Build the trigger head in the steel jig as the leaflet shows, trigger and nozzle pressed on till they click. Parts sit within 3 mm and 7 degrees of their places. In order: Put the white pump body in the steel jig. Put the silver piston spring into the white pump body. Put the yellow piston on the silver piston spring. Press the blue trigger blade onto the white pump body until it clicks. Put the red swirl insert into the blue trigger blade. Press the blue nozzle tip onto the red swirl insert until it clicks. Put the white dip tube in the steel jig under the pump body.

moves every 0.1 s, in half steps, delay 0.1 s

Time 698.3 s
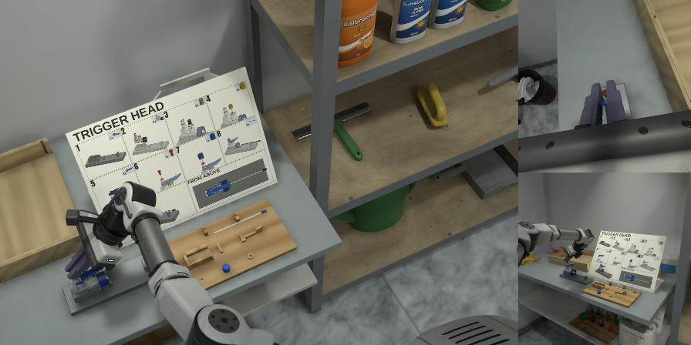C554 R386833424433567469458500591008e469780364

R500512500
R500510500
R500508500
R500500500
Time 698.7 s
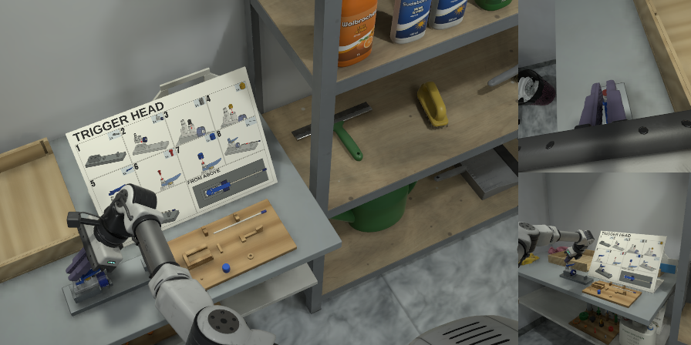C554 R385834424433567469458500591008e468781364

hold
hold
hold
hold
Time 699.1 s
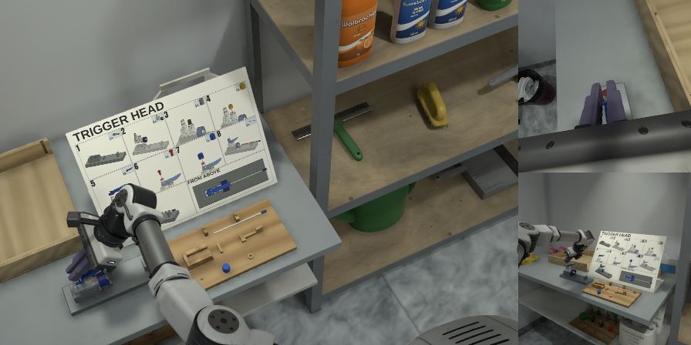C554 R385834424433567469458500591008e469781364

hold
R500500500500500500512
hold
hold
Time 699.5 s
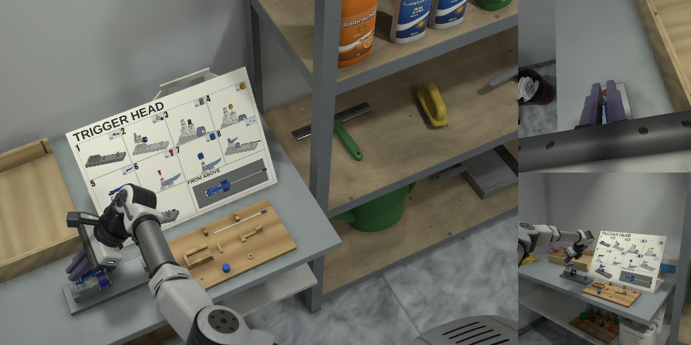C554 R385834424433567469458500591008e469781364

hold
R500498500
R503480501
R512462505500500500508
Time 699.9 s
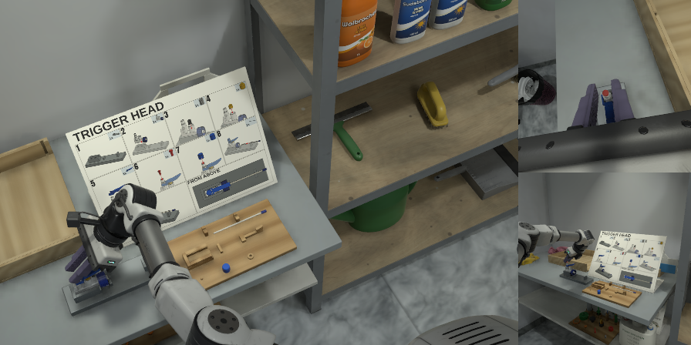C554 R385834424433567469458500591020e469781364

R538456513500502500500
R563462521500504500500
R583476528500506500500
R595492528500506500500
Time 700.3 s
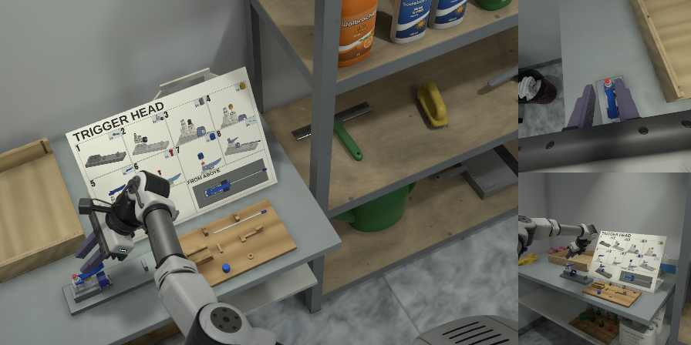C554 R395826427432567470460500591028e470775363

R600506525499506498500
R601516523499506498500
R602524520500504500500
R602530520500504500500
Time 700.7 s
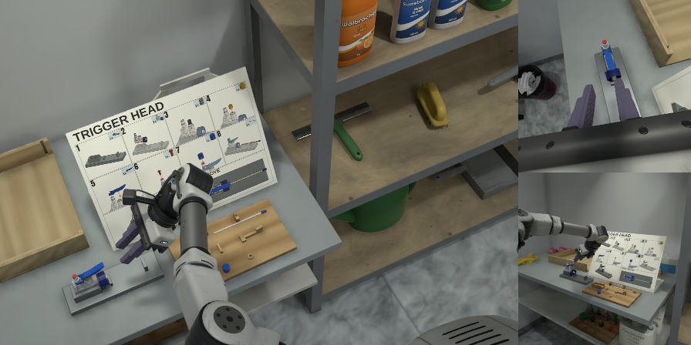C554 R413827432431567473464500593028e471770361

R602532520499506498500
R602532517499506498500
R600532514500506500500
R599532515500504500500
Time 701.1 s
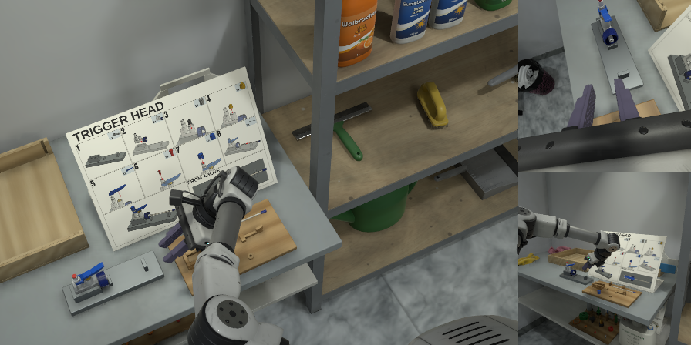C554 R436833436429567476468500595028e472769363

R590528512499504498500
R580524511499504498500
R570520508500504500500
R560520507500504500500
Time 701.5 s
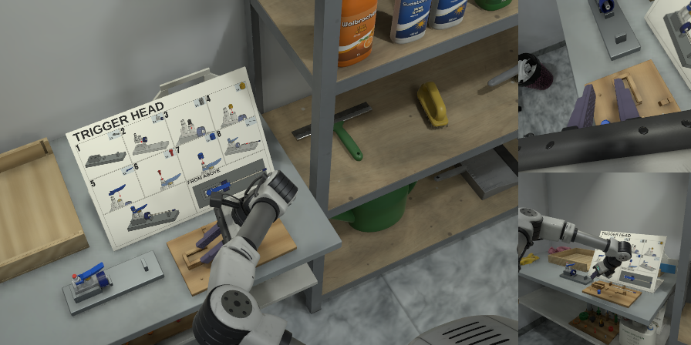C554 R454839438429567479471500596028e473770368

R541522504
R527522503
R513514502
hold
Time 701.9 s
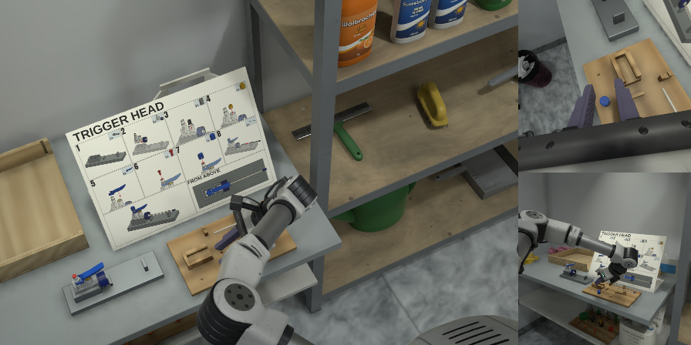C554 R462843439428567480473500596028e474772372

hold
R502512492499502498500
R504526486
R503536489
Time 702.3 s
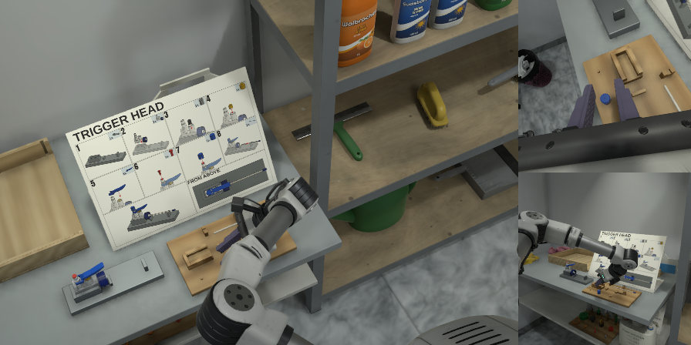C554 R463845438428567480473500596028e474772372

R501536495
R502532499
R500522500
R500512500
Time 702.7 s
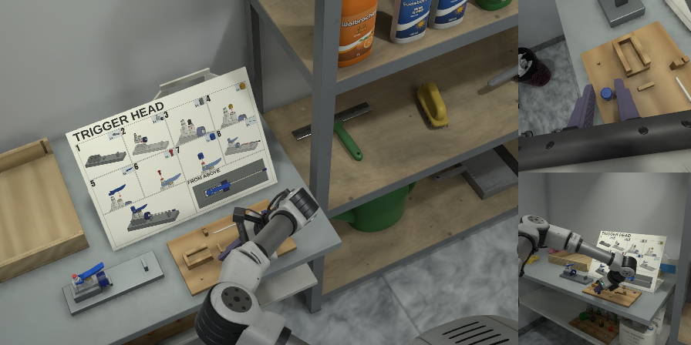C554 R463852437429567480474500596028e473776372

hold
hold
R500500500500500500480
hold
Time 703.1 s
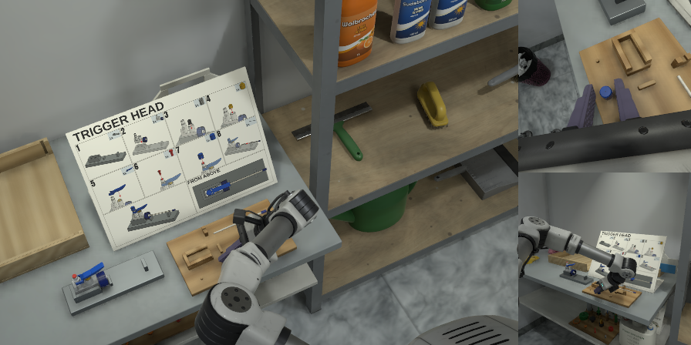C554 R463853437429567480474500596028e473777373

hold
hold
hold
hold
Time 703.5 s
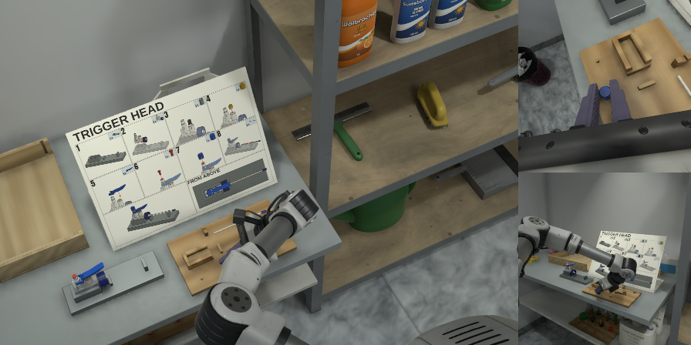C554 R463853437429567480474500596015e473777373

hold
hold
R493480500
R481460499500498500500
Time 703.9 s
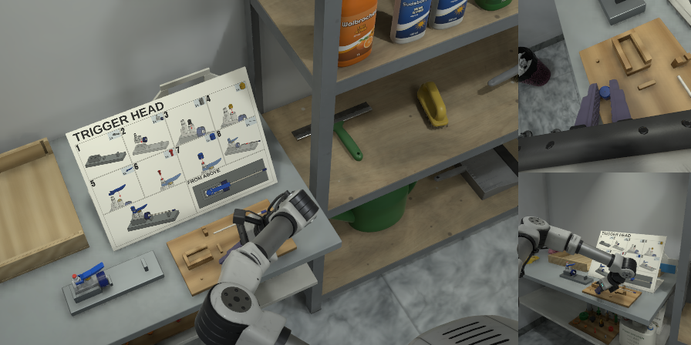C554 R463853437429567480474500596015e473777373

R457450497500496500500
R434452494500494500500
R413456490500494500500
R404458486501494502500
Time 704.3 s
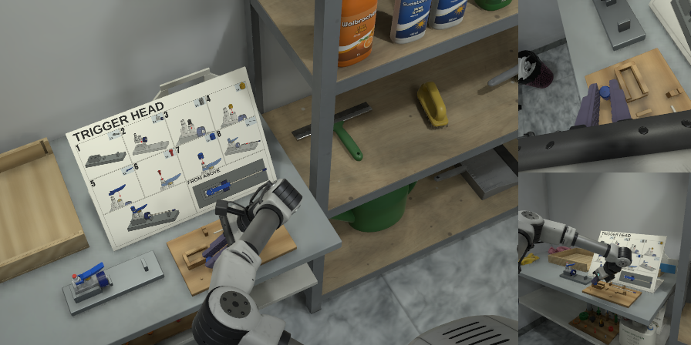C554 R453843436429567478470500595015e473772369

R399458482501494502500
R398462480500494500500
R397466478500494500500
R399468477501494502500
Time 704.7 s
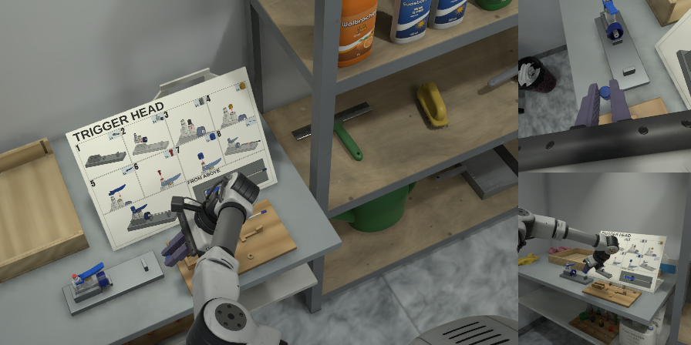C554 R432835433431567474466501594015e471769362

R397472478501494502500
R397478481500494500500
R402486487498494501500
R414492492499494503500
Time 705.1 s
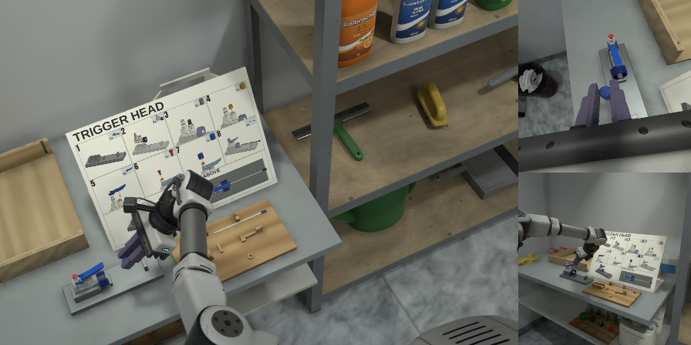C554 R410829428432567471461501592015e470770359

R426496496501496502500
R439498498501496502500
R453504499
R466506501
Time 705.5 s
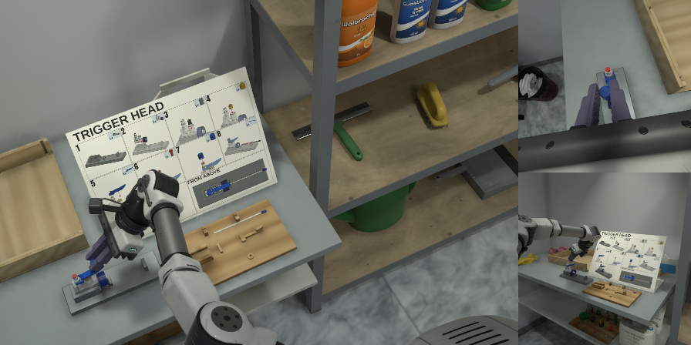C554 R396828427433567468458500591015e470775363

R482504501500500500500
hold
hold
hold
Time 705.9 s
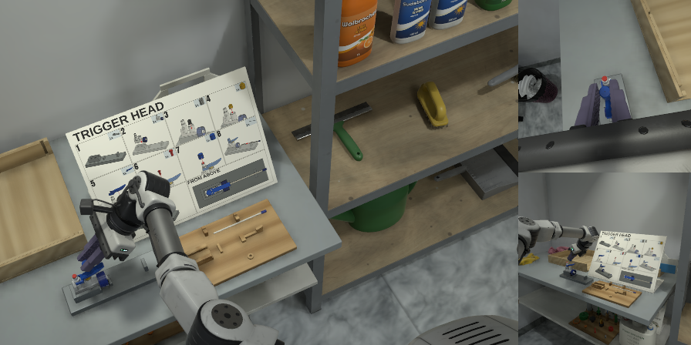C554 R393829427433567468458501591015e470777365

R496500498
R494500497
R491500496
R490502494
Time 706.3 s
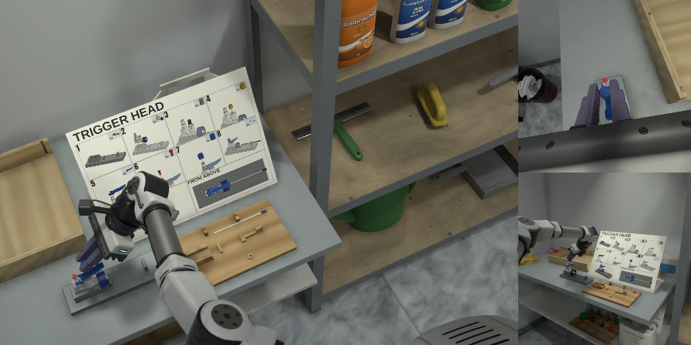C554 R392829427433567468458501591015e470777365

R490502494
R490500494
R491500496
R491500496
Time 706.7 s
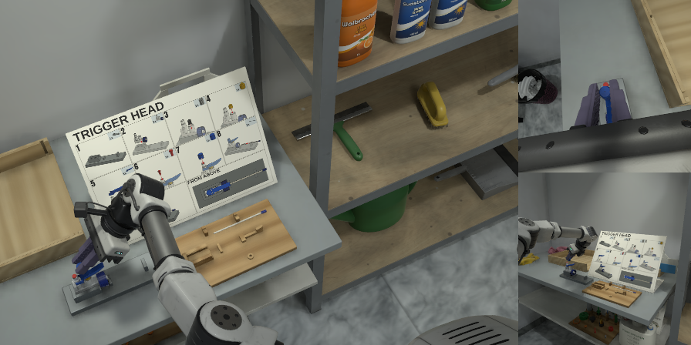C554 R390829426433567468458501591015e470778365

R490502494
R490500494
R490502494
R491502496
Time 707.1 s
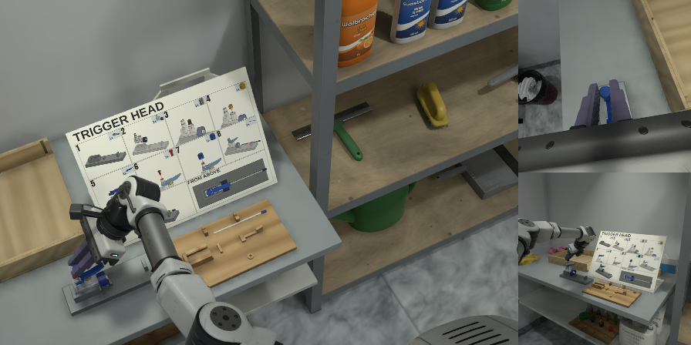C554 R388829425433567468458501591015e469778365

R491504496
R494506497
R495508496
R496510498
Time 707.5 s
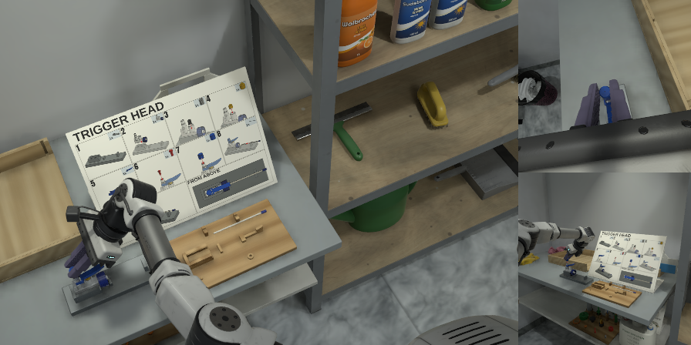C554 R386830424433567468458501591015e469779365

R497510499
R500510500
R500510500
R500510500
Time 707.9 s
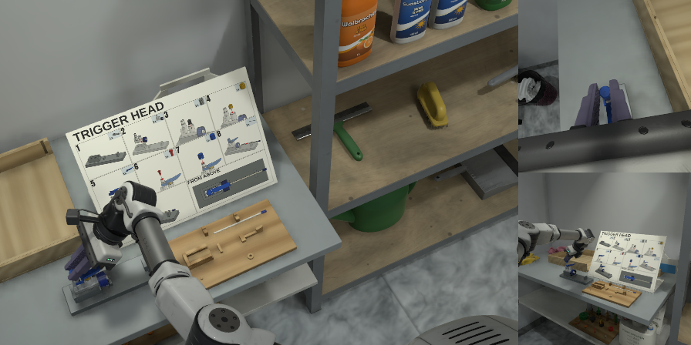C554 R386832424433567468458501591015e469780365

R500512500502500499500
R500512500
R500514500
R501516502
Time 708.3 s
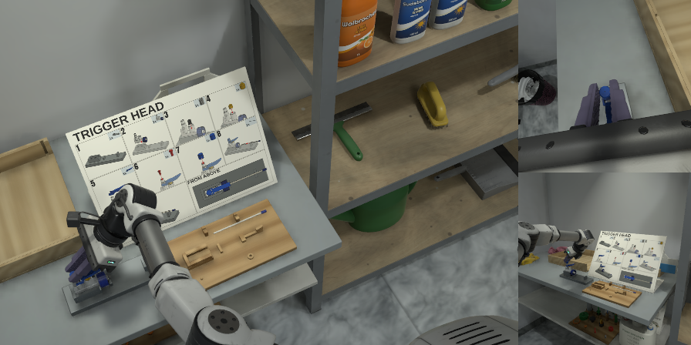C554 R385834424433567469458500591015e469781364

R501518502
R501520502
R500520500
hold
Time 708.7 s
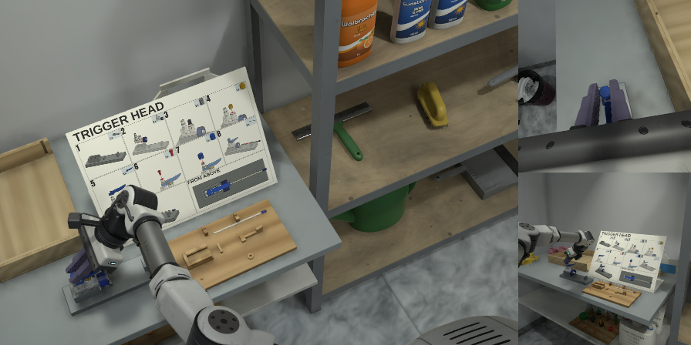C554 R385835424432566468457500591015e468782364

hold
hold
R498502501500500500500
hold
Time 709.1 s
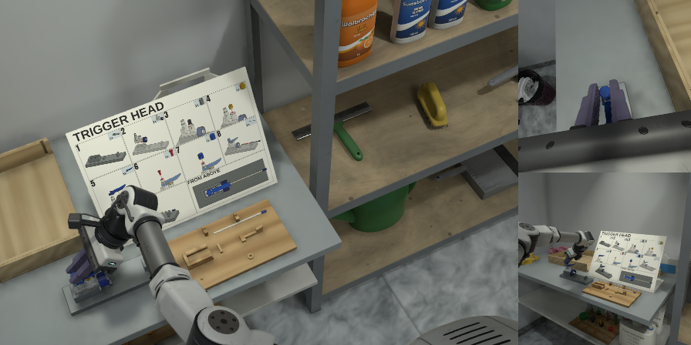C554 R386835424432567468458500591015e468782364

hold
hold
R500500500
hold
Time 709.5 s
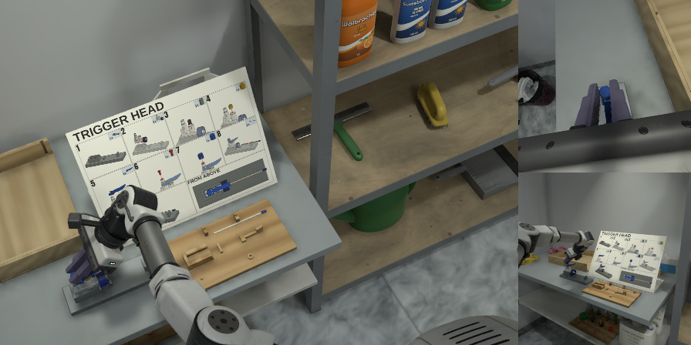C554 R385835424432566468457500591015e468782364

hold
hold
hold
R500500500500500500514
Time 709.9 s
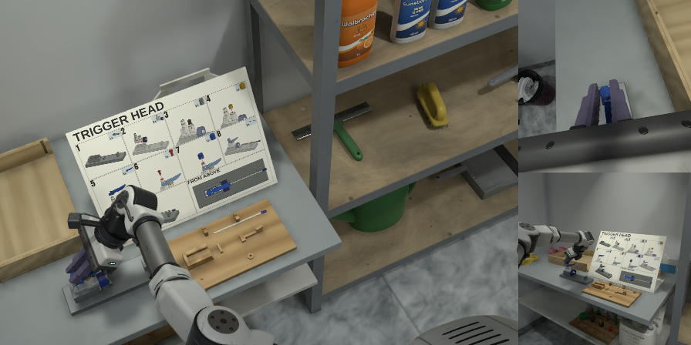C554 R385835424432567468458500591015e468782364

R500500500500500500512
hold
hold
hold
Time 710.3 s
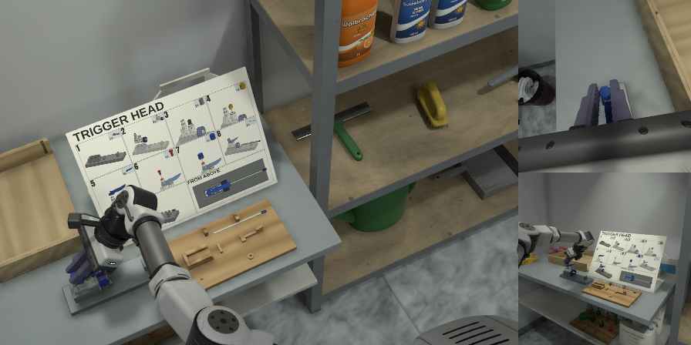C554 R385835424432567468457500591023e468782364

hold
R503492501
R506476503501500497500
R524470514502500496489
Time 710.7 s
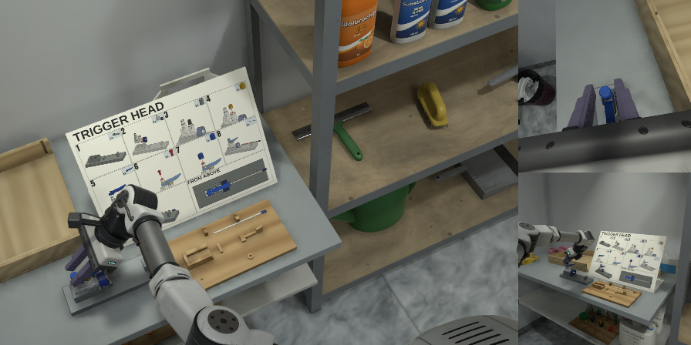C554 R386834424433567468458500591027e468781364

R552474530501500495500
R579490544503500494500
R593504553503498494500
R596516553502498492500
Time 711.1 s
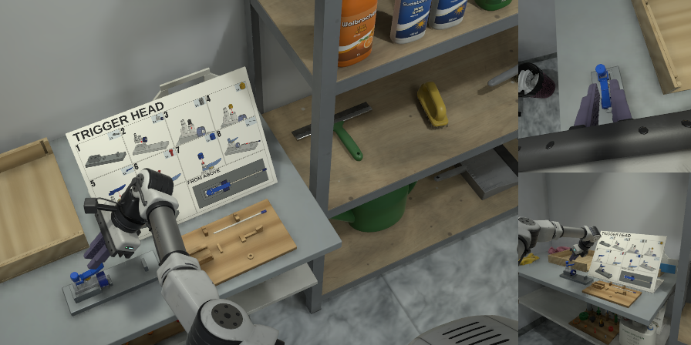C554 R398830431435570470458500591016e470777365

R599522556504500491500
R598526554504500491500
R600526553504498491500
R598526554502498492500
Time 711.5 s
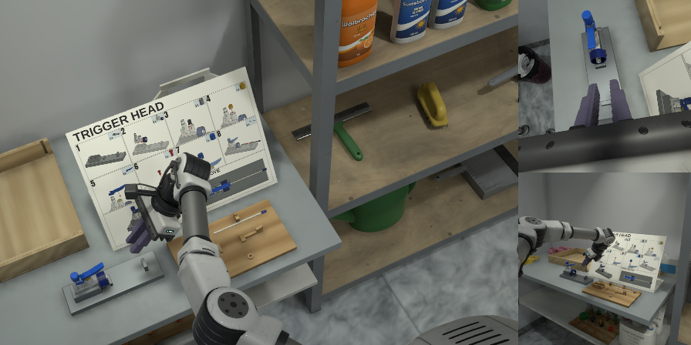C554 R418835442439574472457500590016e472777370

R598526554502500492500
R597528552504500491500
R597528552504500491500
R595524552503498494500
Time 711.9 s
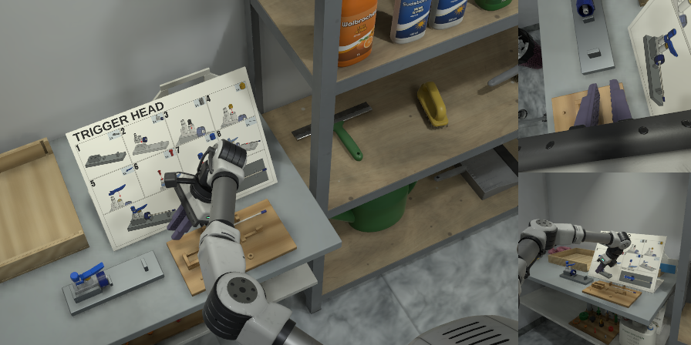C554 R439840453444578473457500590016e476779379

R588522548503498494500
R578520543503500494500
R565518536503500494500
R552514530
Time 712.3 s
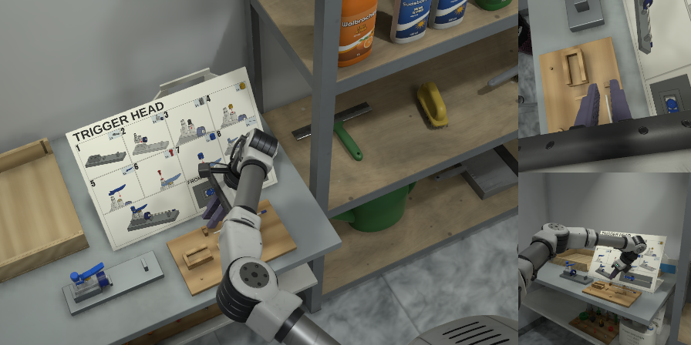C554 R456845462448581475456500590016e481782388

R539512524502500496500
R524508514
R510504506
hold
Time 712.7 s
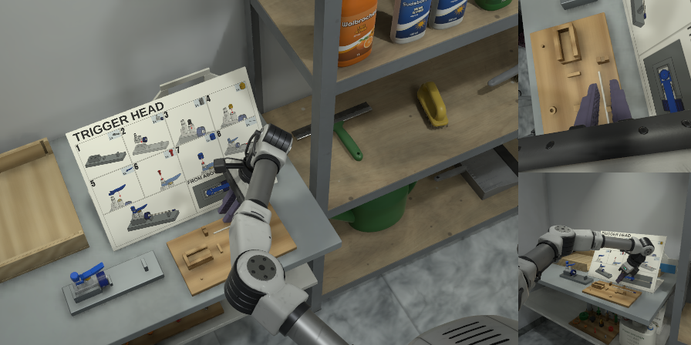C554 R463847467449583476456500590016e484784392

hold
hold
R501500497
R503502494
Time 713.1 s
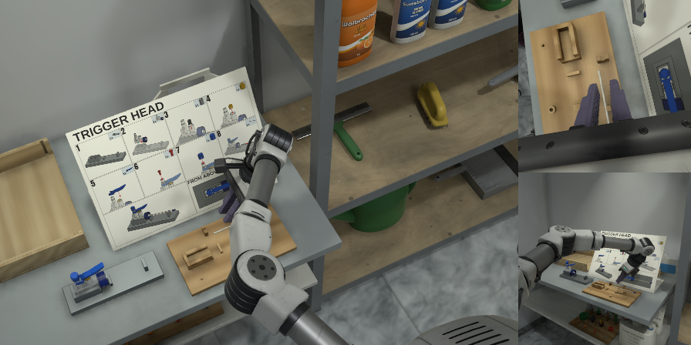C554 R463847467449583476456500590016e484784392

R502506492
R502508492499500498500
R501510495
R502510496
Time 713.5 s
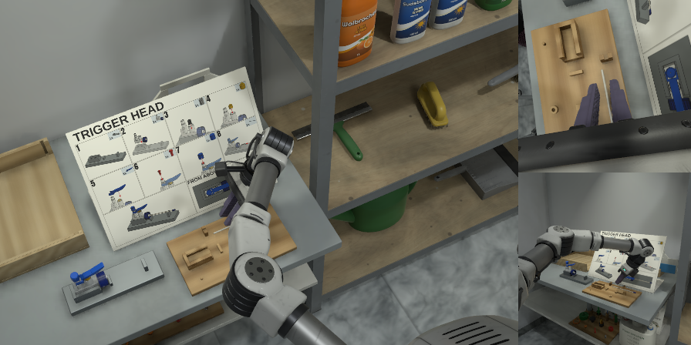C554 R464848465450583475456500590016e483784391

R501512497
R501512497
R500512500
R501512502
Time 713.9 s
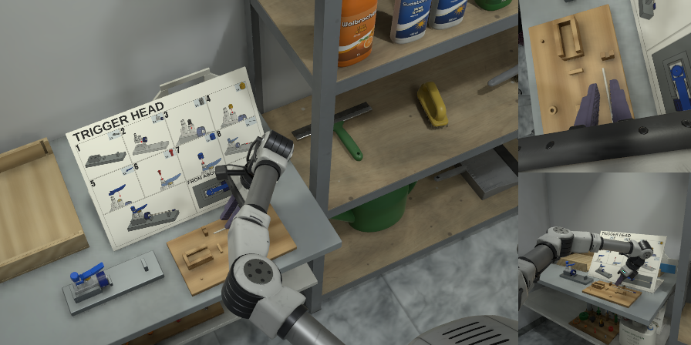C554 R464851464450583475456500590016e483785391

R501512502
R502512499
R499512498
R499512498
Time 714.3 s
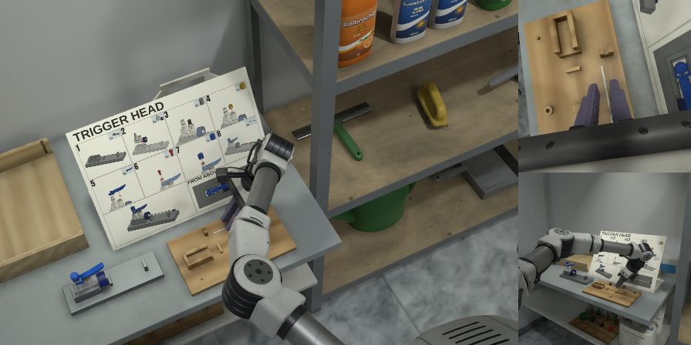C554 R464853465450583475456500590016e483787391

R500512500
R501512502
R500508500
R500500500
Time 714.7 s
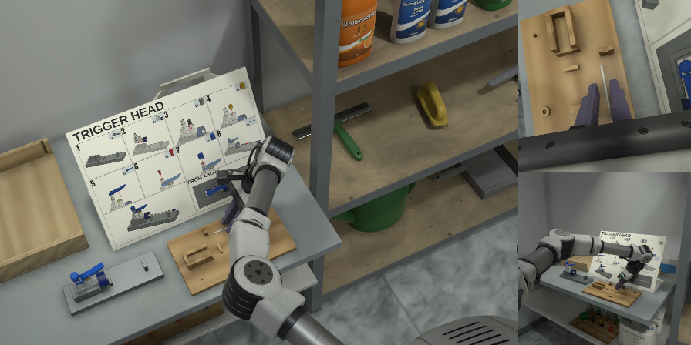C554 R464855465450583475456500590016e483788391

hold
hold
hold
hold
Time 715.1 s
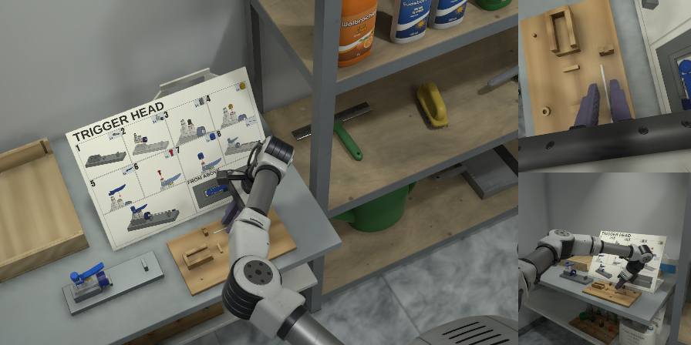C554 R464855465450583475456500590016e483788391

hold
R500500500500500500484
hold
hold
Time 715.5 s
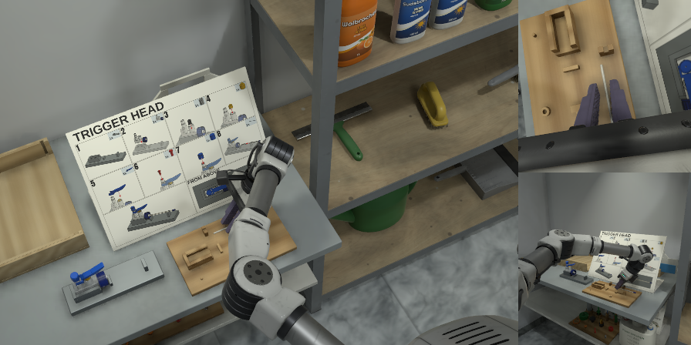C554 R464855465450583475456500590016e483788391

hold
hold
hold
hold
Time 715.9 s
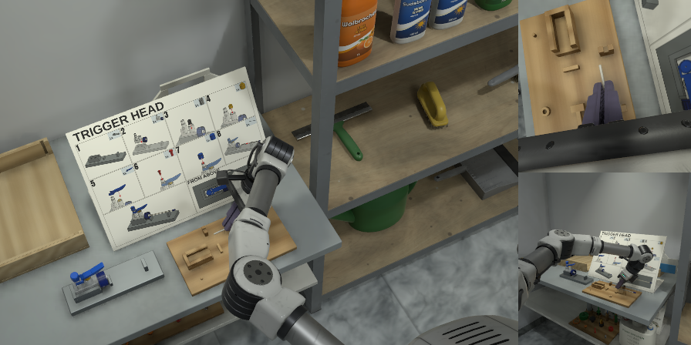C554 R464855465450583475456500590002e483788391

hold
R497480499
R488460495
R465454483
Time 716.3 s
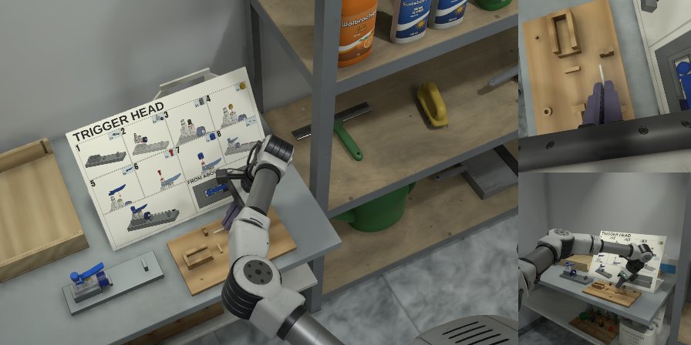C554 R464852465450583476456500590002e483787391

R439462471
R420470458
R413476449500502500500
R411482443
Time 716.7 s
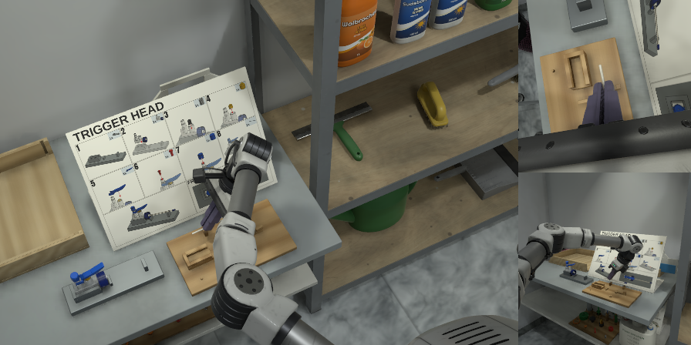C554 R451845458450583475456500590002e479782385

R412488440
R412496440
R411500443
R415504452499500503500
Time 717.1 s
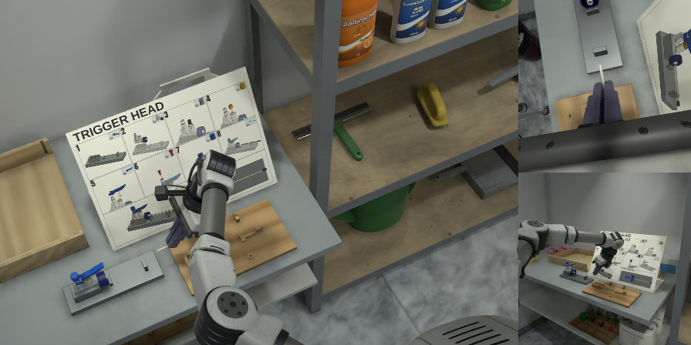C554 R432843445450583476457500590002e472780372

R422508462
R436512473
R446512478
R457512486
